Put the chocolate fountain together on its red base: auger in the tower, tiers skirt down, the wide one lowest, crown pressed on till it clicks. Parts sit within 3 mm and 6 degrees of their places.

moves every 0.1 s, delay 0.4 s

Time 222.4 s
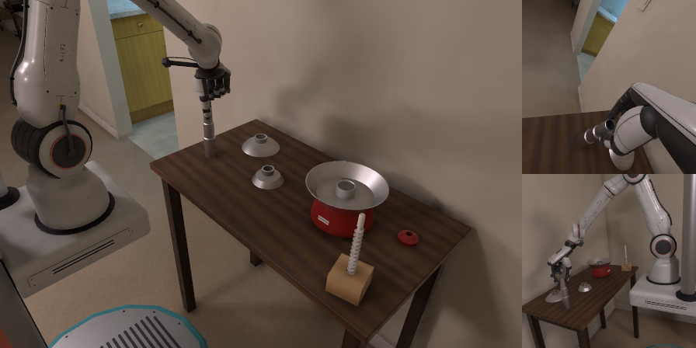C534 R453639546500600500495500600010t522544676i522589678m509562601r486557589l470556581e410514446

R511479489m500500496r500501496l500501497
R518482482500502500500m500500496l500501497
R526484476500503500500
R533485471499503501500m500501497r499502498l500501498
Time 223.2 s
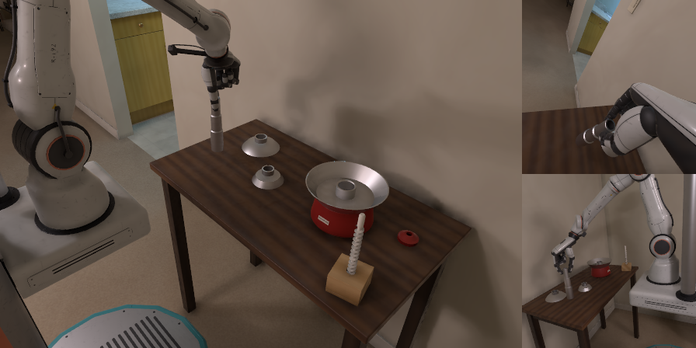C534 R465626536500600501499499600010t522545676i523589678m509562590r486559580l469559573e407512438

R540482467499504500500
R541483466499504500500
R541484466499504500500t504528491m500501500r500501499
R539485466499504499500
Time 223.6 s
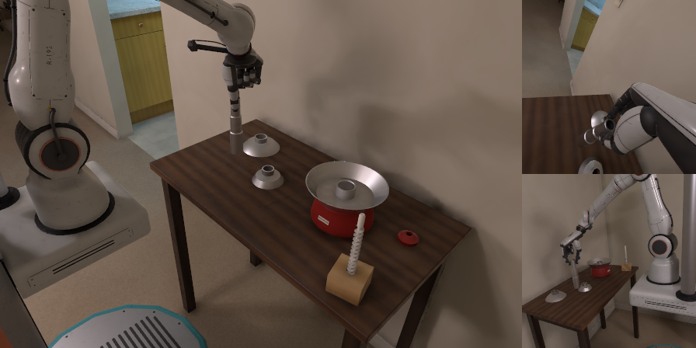C534 R480621523500600501504499600010t522545676i523589678m509563589r486560580l469560572e409512435

R538484468499504499500
R538483469499503500500
R538483469499503500500
R537484468499504500500
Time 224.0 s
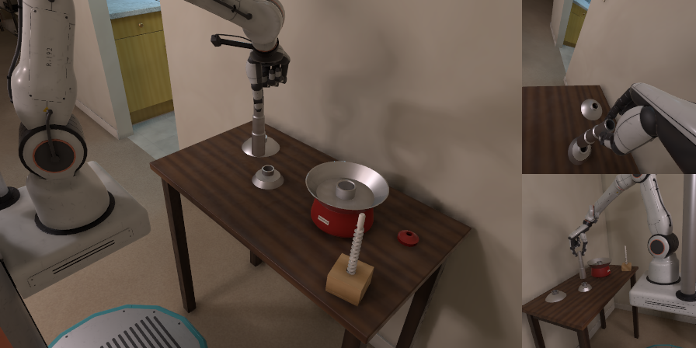C534 R501613507500600501511499599010t522545677i523589678m509564589r486561579l469560572e414513432

R537484468499504500500
R537485468499504499500
R538486467499504499500
R537485468500504500500
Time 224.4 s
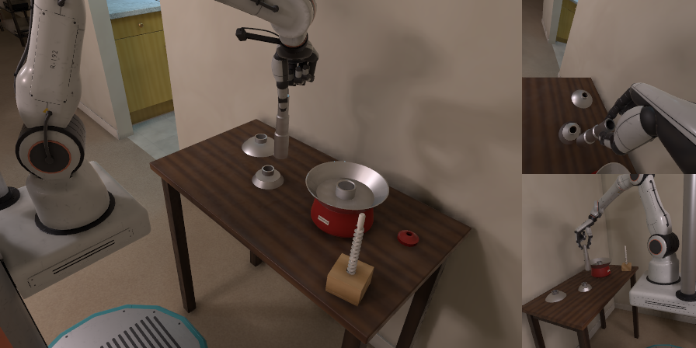C534 R515607495500600501516499599010t522545677i523589678m509564589r486561579l469560572e420514431

R539484467500504500500
R538484467499504499500
R536487468499504499500
R530495473500503499500
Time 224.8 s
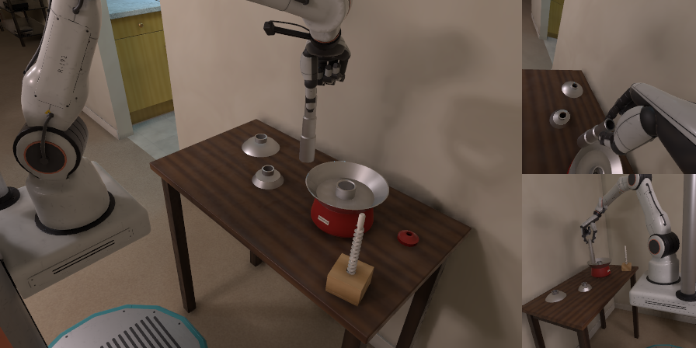C534 R532601481500600500522500598010t522545677i523589678m509564589r486561579l469560572e429518429

R524505479500503499500
R515516487
R507524493
R502523497
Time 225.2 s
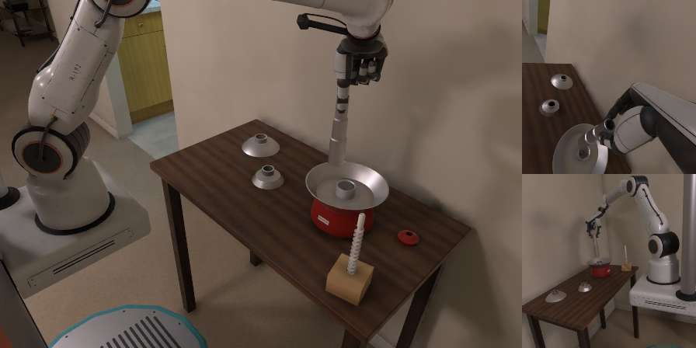C534 R549595467500600500527500596010t522545677i523589678m509564589r486561579l469560572e441524426

R500514499
R498505500
Rt505527491
hold
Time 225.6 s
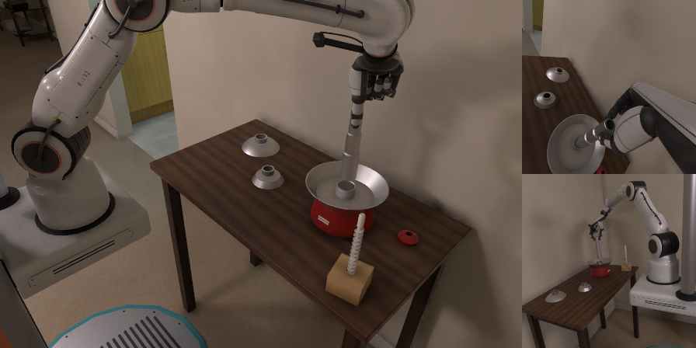C534 R555604462499600501529500596010t522545677i523589678m509564589r486561579l469560572e448529424

hold
R499499500
hold
R498498500
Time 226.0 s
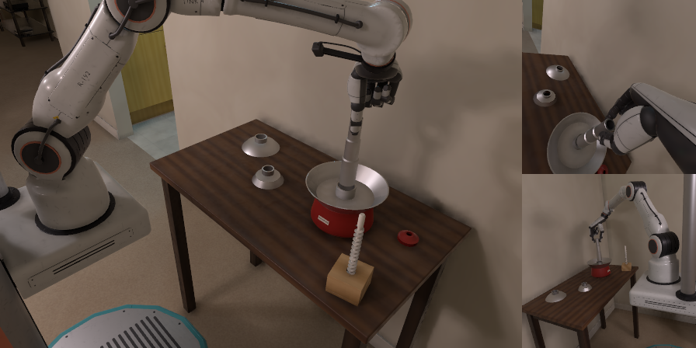C534 R555606462500600501529500596010t523545677i523589678m509564589r486561579l469560572e448529424

R497498501
Rt502527491
hold
hold
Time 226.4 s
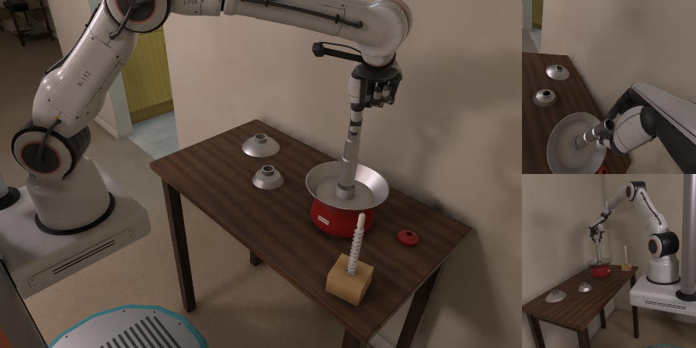C534 R556606462500600500529500596010t525545677i523589678m509564589r486561579l469560572e448529424

R500503499
R501508499500500499500
R500511499
R498511499501501499500
R498512500t501527491
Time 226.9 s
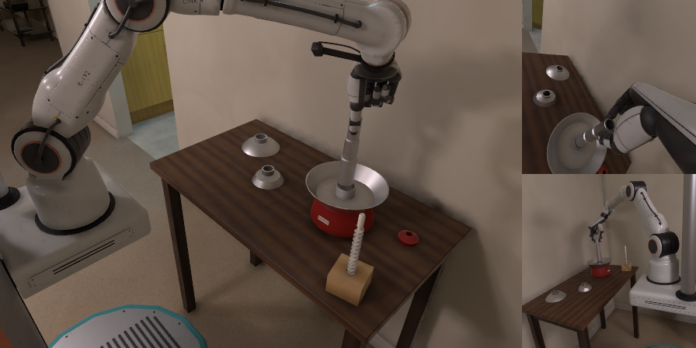C534 R555606462500600500529500596010t525545677i523589678m509564589r486561579l469560572e448529424

R499512500
R499511500
R499508499
hold
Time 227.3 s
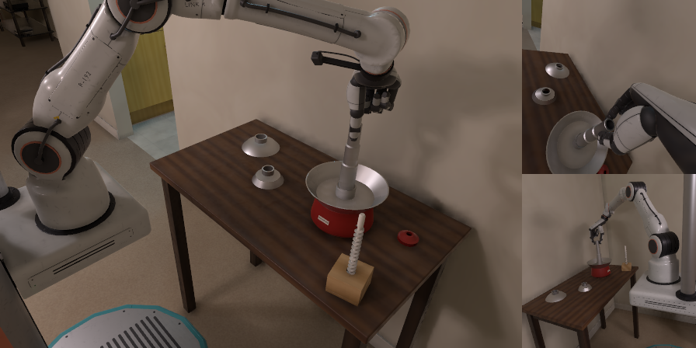C534 R556611462501600501530499596010t525545677i523589678m509564589r486561579l469560572e448529424

R498500500
hold
hold
R499499500500499500500t501521493i502480493
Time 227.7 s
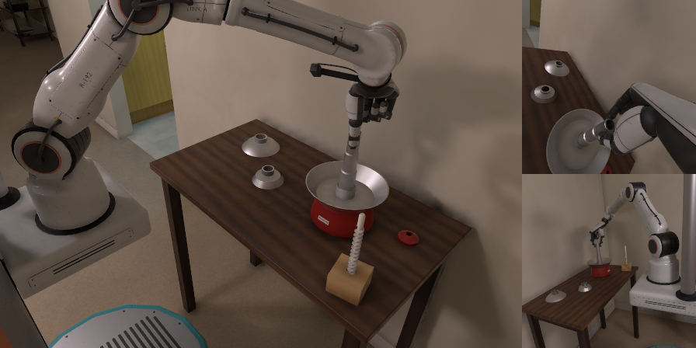C534 R556616462501600501530498595010t524545677i523589678m509564589r486561579l469560572e449530424

R499499500500498500500t500507498i500493498
Rt500499500i500501500
R498497499500499500500t500499500
R498490499t500498500i501501500
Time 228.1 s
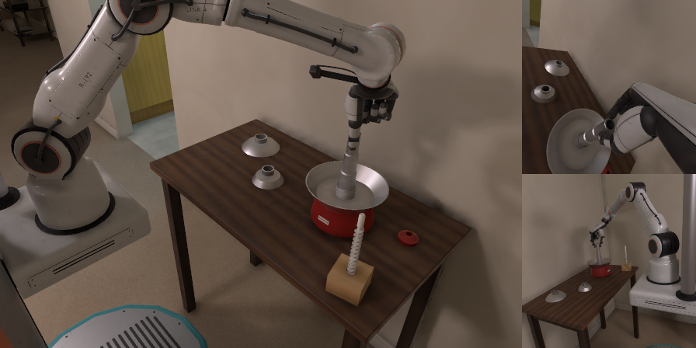C534 R556617462501600501530498595010t524545677i523589678m509564589r486561579l469560572e449530424

R499482500t500498500i500502500
R499471501500502500500t500494500i500505500m500499502r500499502l500499502
R499467499t499492500i499508500m500499508r500496504
R498472493499503500500i499505500m500497511r500499507l501497507
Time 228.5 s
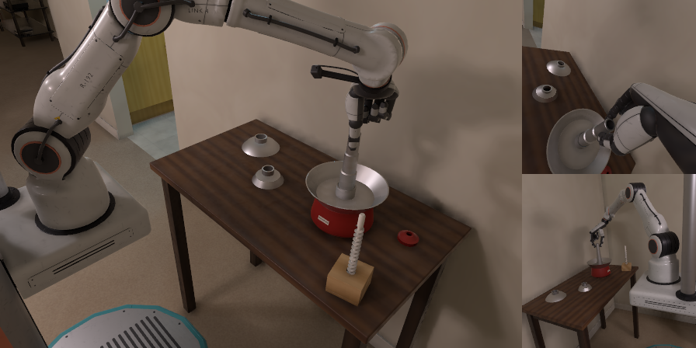C534 R556616462501600501528498596014t524543677i523591678m509564589r486561579l469560572e450531424

R497483484500504500500t499497500m500498510r500499505l501498504
R496494472500507500500t499499500m500500503r500499509l501498507
R496503462500509500500i499500500m500500503r500499507l501499506
R495508455500511500500t499500500m500500503r500500506l501499506
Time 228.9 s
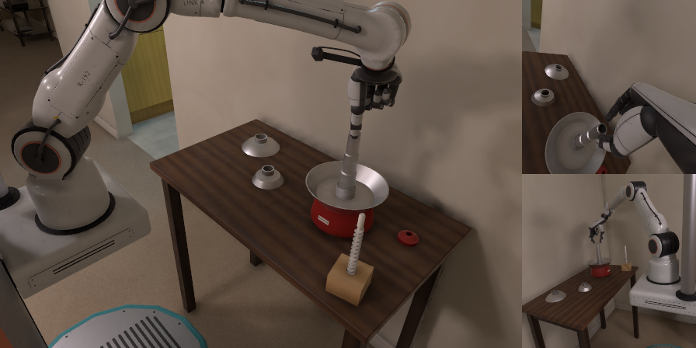C534 R556604461501600501530499595024t523536677i523598678m509563594r486558582l468558574e447528424

R494511450500512501500
R493510450499512501500m499501503
R493510451499512500500
R494508452499512500500
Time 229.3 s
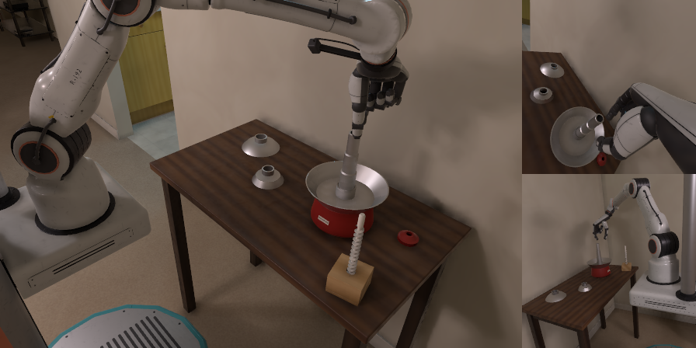C534 R555603450502600501539499592025t522534677i522599678m509561601r486557591l469556582e444526420

R494508452499512501500
R494508453499511501500
R494509456499510500500
R496511466498508500500
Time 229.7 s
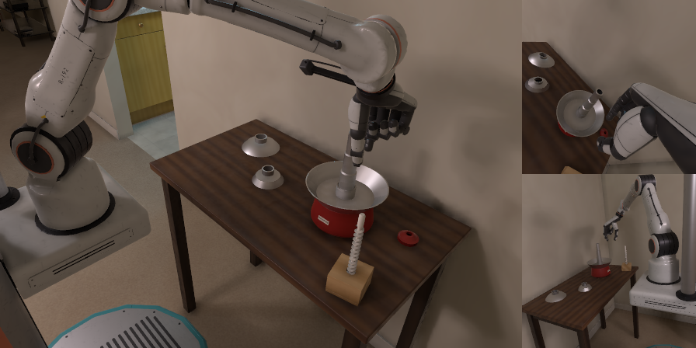C534 R553608429501600501555499583025t522534677i521599679m509561605r486557594l470555585e438523414

R497514477498506500500
R499515489499503500500
R499514497
R499509501
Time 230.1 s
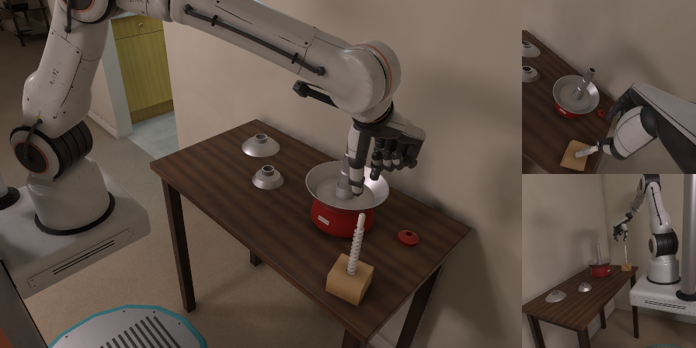C534 R551612406500600501570499571025t522534677i521600679m509561605r486557594l470555585e436522408

hold
hold
hold
hold
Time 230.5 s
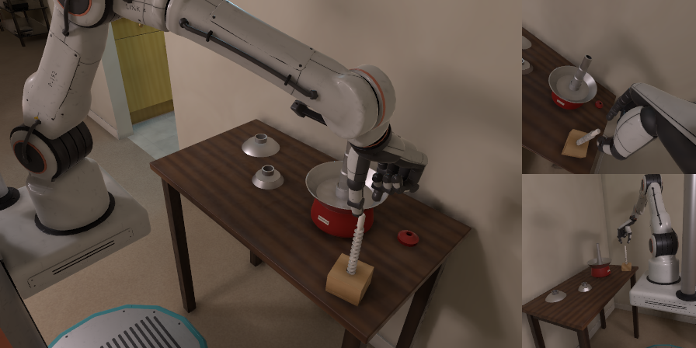C534 R551618401500600500573500569025t522534677i521600679m509561605r486557594l470555585e437523407

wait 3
R497501501t500506500i500493500
R496505502500501500500
R497508502t500505500i500493500
R498510501t500505500i500493500
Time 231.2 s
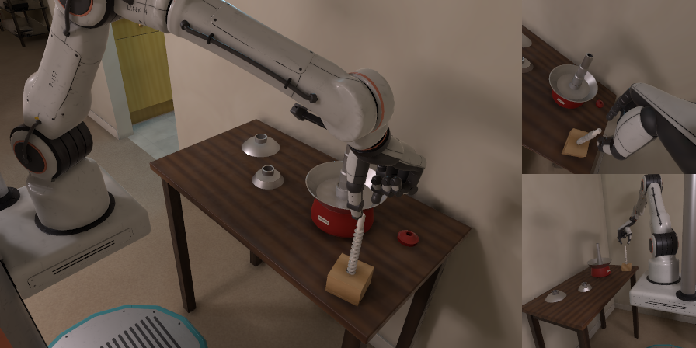C534 R551619401500600500573500569025t522534677i521600679m509561605r486557594l470555585e437523407

R498510500i500492500
R498508500t500504500i501492499
R499506500t500505500i501492500
R499505501t500505500i501494500
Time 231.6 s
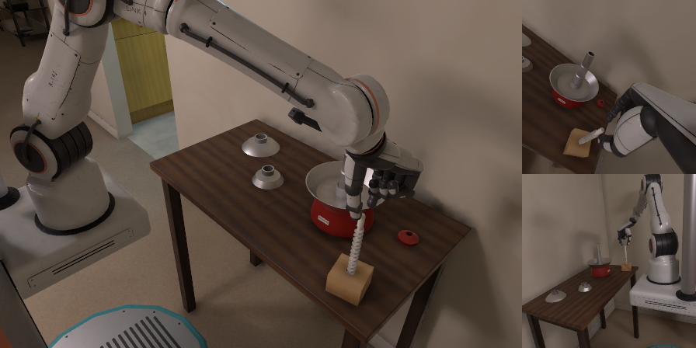C534 R550622402500600500573500568016t522540677i522593679m509561605r486557594l470555585e437523407

R499503501t499505500i500494500
R499501501t499505500i500493500
R499501501t500501499i500497499
Rt501506498i501492497m500500499r500500499l500500499
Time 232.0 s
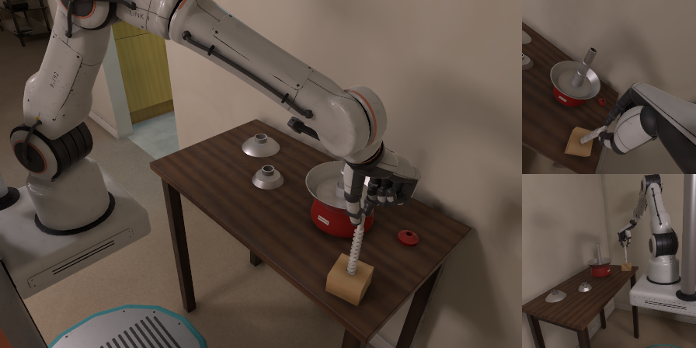C534 R550626402500600500573500568005t522546677i523582679m508562605r486557594l470555585e438524406

R498500500t501512496i502488495m501500495r500500496l501500496
Rt502519495i502490495
Rt503519494m500500495r500500496l501501496
Rm500500496r500500496l501501496
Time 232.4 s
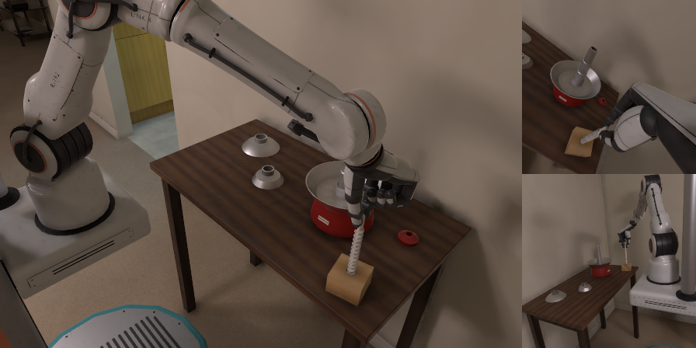C534 R550627402500600500573500568000t521547677i523576679m508562605r486557594l470555585e438524406

R499498500t502514496i502486494m500500496r500500496
R499491500t502511497m500500496r500501496l500501497
R499483500m500500496r499501496l500501497
R499475500t503513496m500500496r499501496l500501497
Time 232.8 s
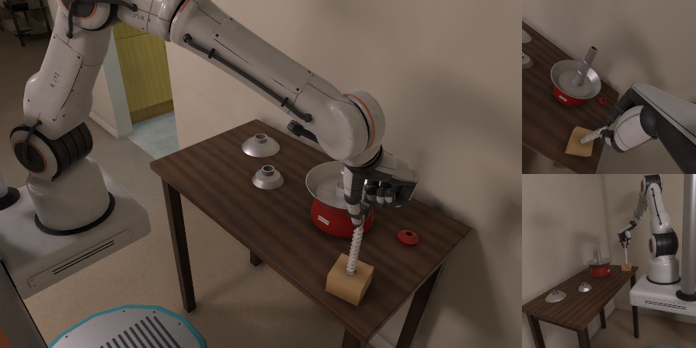C534 R550627402500600500573500568000t521551676i523578679m509562599r486557589l470556580e438524406

R499471500m500500496r499501496l500501497
R498468501
R498466503m500501497r500502498l500501498
R499460507
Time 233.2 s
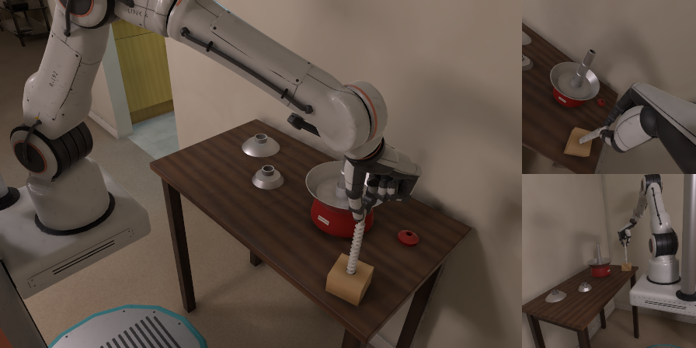C534 R550622402500600500573500568000t521550676i523578678m509562594r486558584l470557575e437523407

R500454511
R501451518m500501499r499502499l500501500
R502453525
R503457532
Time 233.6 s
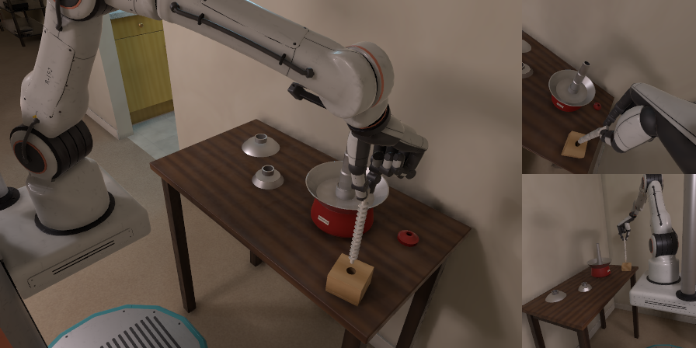C534 R550608402500600500573500568000t521550676i523578678m509563590r486559580l469559573e434521408

R503461537
R503465540
R504466542
R504468542
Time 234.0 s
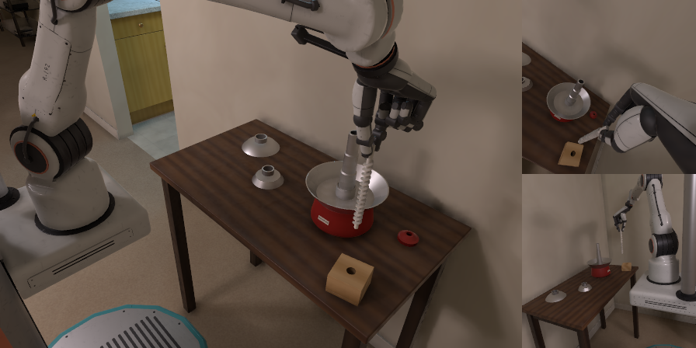C534 R551588411500600500573500568000t521550676i523578678m509564589r485561580l468560572e430519411

R504469542
R504469542
R504469542
R504469542
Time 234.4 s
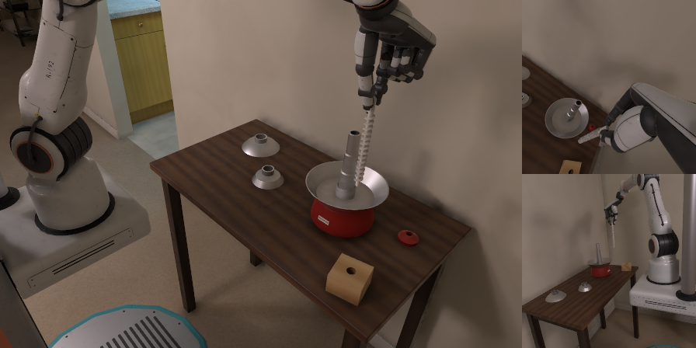C534 R553573429500600499573501568000t521550676i523578678m509564589r485561580l468560572e430518416

R503471539
R502477533
R501485527
R500499518
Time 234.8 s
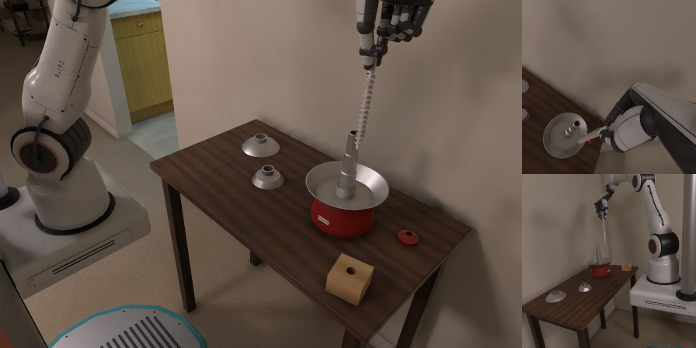C534 R555558449500600499573501568000t522550676i523578678m509564589r485561580l468560572e435520422

R499510511
R498514505
R498513501
R498508499
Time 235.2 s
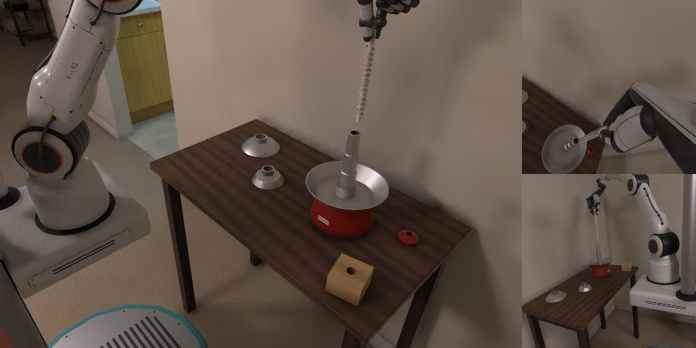C534 R556551461500600499573501568000t522550676i523578678m509564589r485561580l468560572e439523426

R499502499
hold
hold
hold
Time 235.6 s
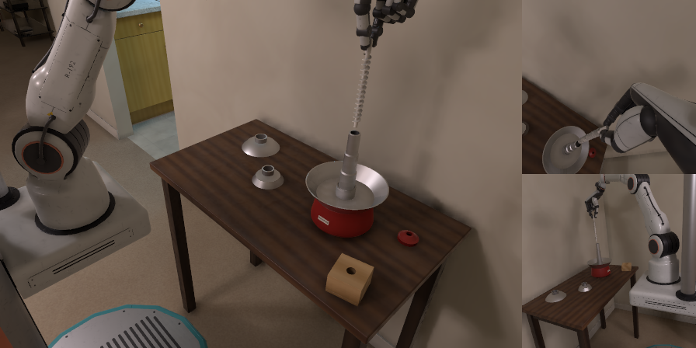C534 R556558463500600499573501568000t522550676i523578678m509564589r485561580l468560572e437521427

hold
R498499499
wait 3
R498503499499500500500
R497508500498500500500
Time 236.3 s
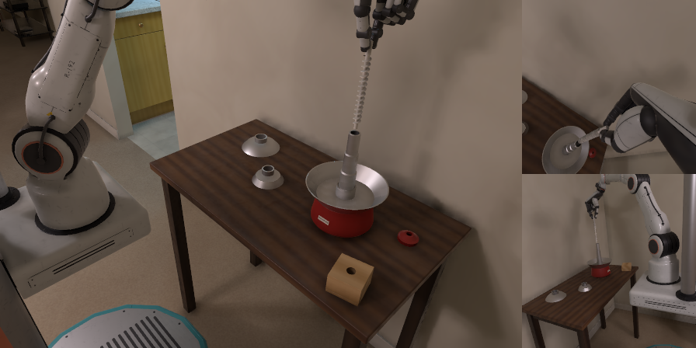C534 R556558463500600500573500568000t522550676i523578678m509564589r485561580l468560572e436521426

R498514500
R498519500
R498527499
R498533499
R499536499
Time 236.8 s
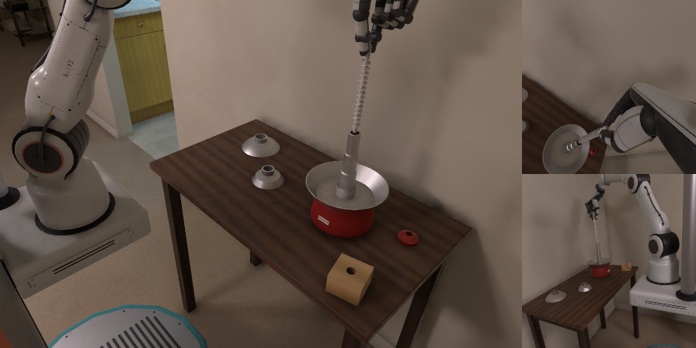C534 R556561463500600498573502568000t522550676i523578678m509564589r485561580l468560572e435521427

R500536499
R499536500
R498536500
R498536500
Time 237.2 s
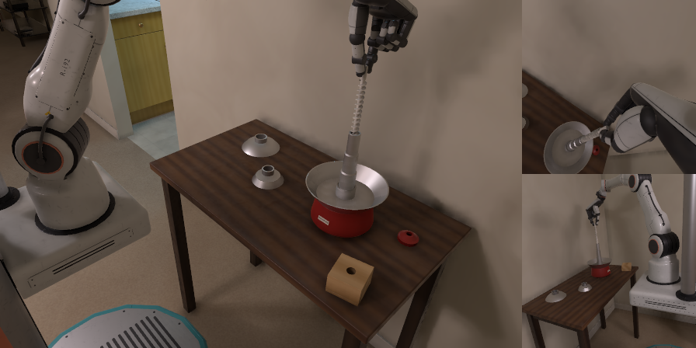C534 R556576463499600498573502568000t522550676i523578678m509564589r485561580l468560572e433519426

R498536500
R498534500
R499530500
R499521499
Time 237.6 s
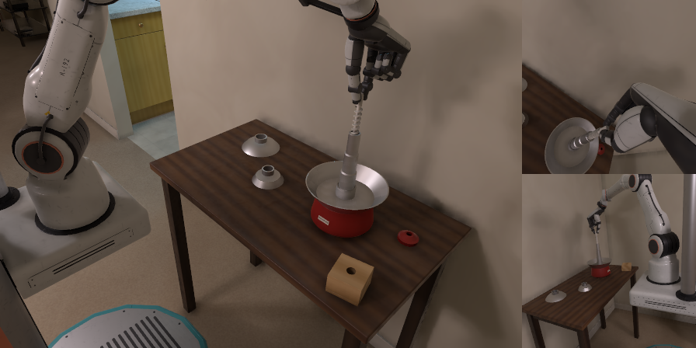C534 R556592463499600498573502568000t522550676i523578678m509564589r485561580l468560572e433519426

R499512499
R499505499
hold
hold
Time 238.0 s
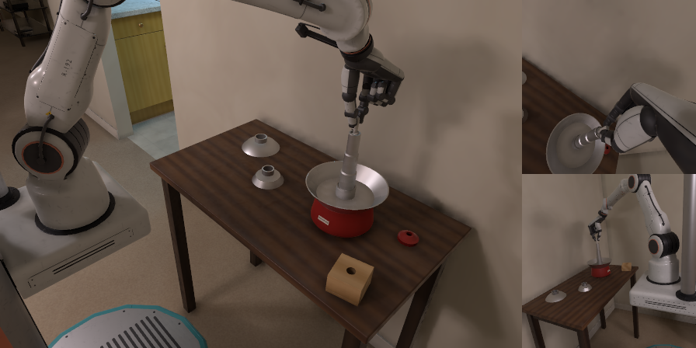C534 R556605463499600498573502568000t522550676i523578678m509564589r485561580l468560572e434520427

hold
Rt501507498i501492497
R499499500500499500500t500501500i500499500
R499498500t500499500i500501500
R499497500500499500500t500498500i500501500
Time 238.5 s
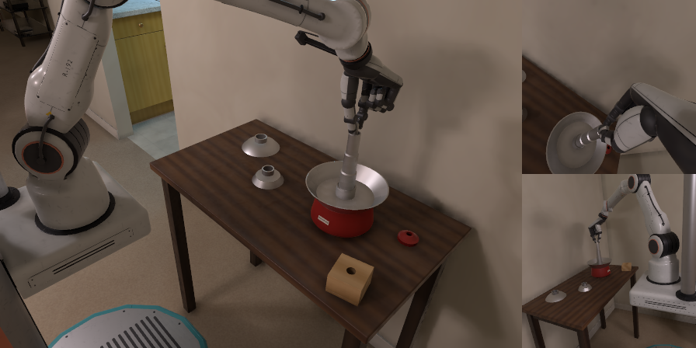C534 R556607462500600498573502568000t522550676i523578678m509564589r485561580l468560572e435520427

R498489500t500498500i500502500
R498482500500501500500t500498500i499503500
R498477501t500493500i498511500m500497504r500497504l501497503
R497480504t500487500i498517500m500499505r501496505l500498504
R494492510501500501500t500484500i499517500m500499510r501497509l501497508
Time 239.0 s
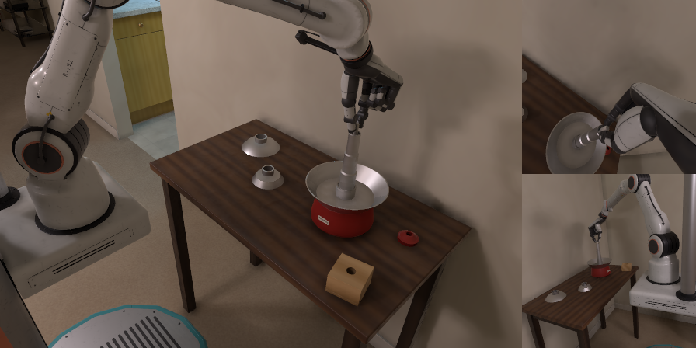C534 R556605463499600498572502569004t521547677i523580679m509564589r485561580l468560572e435520427

R489505516501499502500t500483500i500517499r500499507l501499505
R483516525502497503500t500487500i500513499m500500504r500500506
R479520533503496504500t500493500m499500503r500500503l501500502
R477523538504496505500t500498500m499500506r500500503l501500502
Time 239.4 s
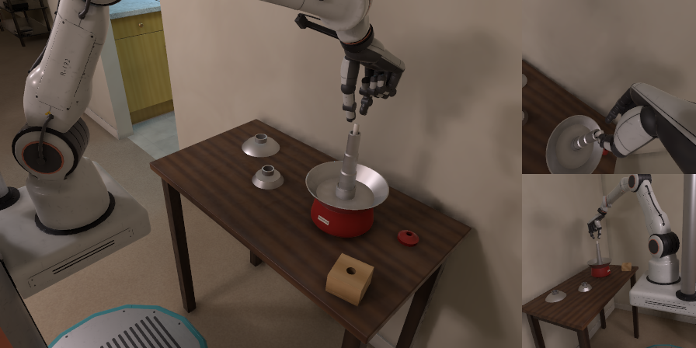C534 R555598464500600498573501568020t521537677i521594679m509562594r486558584l468557576e433520427

R477525540504496505500r500500503l500500502
R476525540504496504500m500500503l500500503
R477523539505496504500
R475523539505496505500
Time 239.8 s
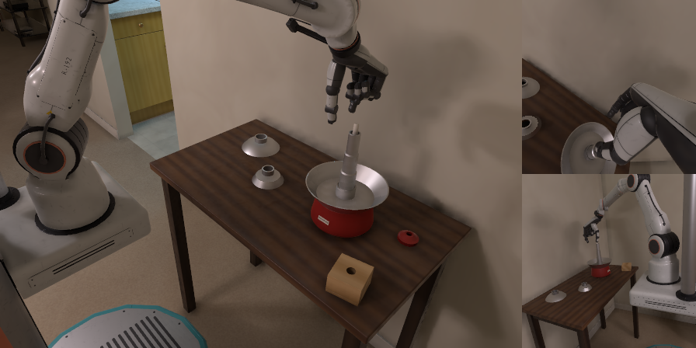C534 R548605476494600501570503571042t521523677i521609678m509562601r486557591l470556581e432519429

R476525539505496505500l501499501
R477525539505496505500
R478524539505497505500
R478523538504497504500
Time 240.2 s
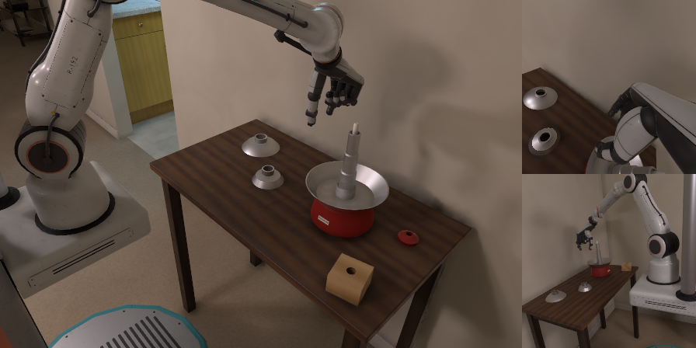C534 R537616494487599506565504576042t521523677i521610678m509562605r486557594l469556584e433520433

R478521538504496504500
R477521538505496504500
R478523539505497504500
R477524541505497505500
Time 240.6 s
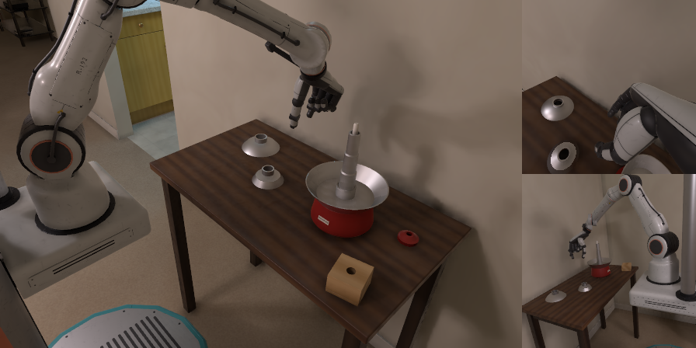C534 R526629514478597511560504580042t521523677i521610678m509562605r486557594l470555585e437524441

R478523541505496505500
R477524540505496504500
R477524539505497504500
R478522538505497504500
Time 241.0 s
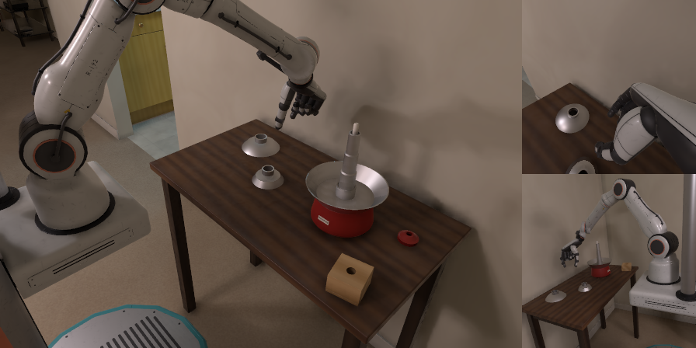C534 R517638529471595514555504583042t521523677i521610678m509562605r486557594l470555585e440527446

R479522538505496504500
R483522532505497504500
R487523523504499503500
R493520512
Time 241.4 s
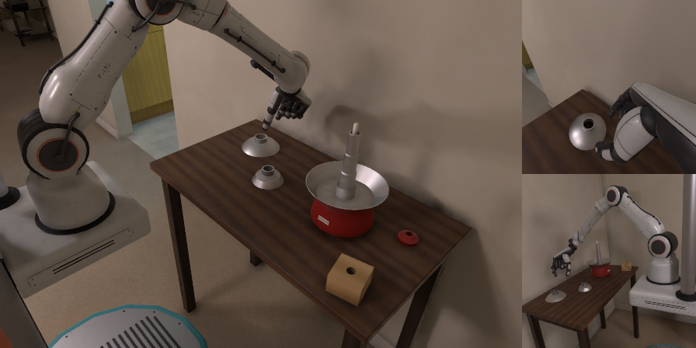C534 R506649547463591518550503587042t521523677i521610678m509562605r486557594l470555585e444534455

R497515503
R499508499
R500502499501500500500
hold
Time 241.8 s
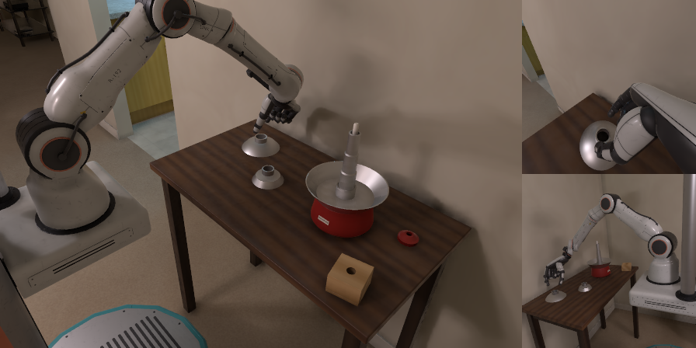C534 R499660560458588520546502589042t521523677i521610678m509562605r486557594l470555585e448544465

hold
hold
hold
R501499499
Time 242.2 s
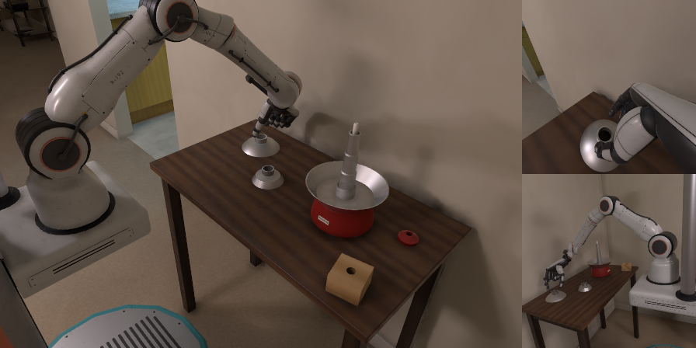C534 R499662561458588521546501589042t521523677i521610678m509562605r486557594l470555585e449545465

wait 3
R499504498t500506500i500496500
R498508498
R497512498501500499500t500506500i500496500
R497513499t500505500i500496500
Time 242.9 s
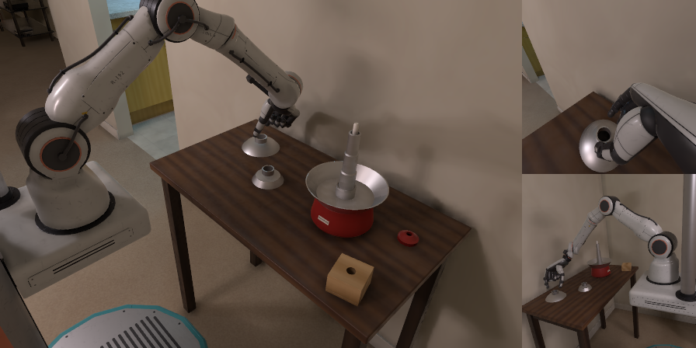C534 R499662561458588521546501589042t521523677i521610678m509562605r486557594l470555585e449546465

R498512499t500505500i500496500
R499510499t500505500i500496500
R499507499t501504500i500496500
R499504499t501504500i500496500
